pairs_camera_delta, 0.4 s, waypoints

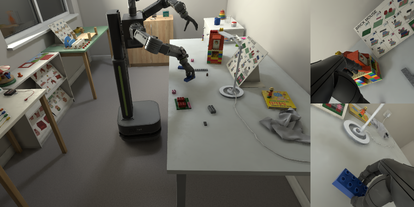R 262 -199 1587, 6 84 55, 65 38 -66, 27, tips 13 20 105, 20 59 105, 5 59 105, -8 36 47, -18 35 42. L 293 -612 1728, 6 83 55, -99 9 -4, 81, tips 13 10 103, 18 -89 104, 3 -90 105, -11 -90 102, -24 -88 86. Base. Camera 1527, -6 -83 -55

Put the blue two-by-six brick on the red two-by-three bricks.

R: position x=-16 y=+26 z=-40 rotation rx=-0.4 ry=-7.7 rz=-4.9 grip=-15 thumb thumb_x=+2 thumb_y=+18 thumb_z=-5 index index_x=-1 index_y=-8 index_z=-2 middle middle_x=+0 middle_y=-7 middle_z=-2 ring ring_x=-1 ring_y=+0 ring_z=+0 little little_x=+1 little_y=-1 little_z=+1 | L: position x=+0 y=+0 z=+0 rotation rx=-0.1 ry=+0.1 rz=-0.1 | base forward=+0 left=+0 turn_left=+0.0
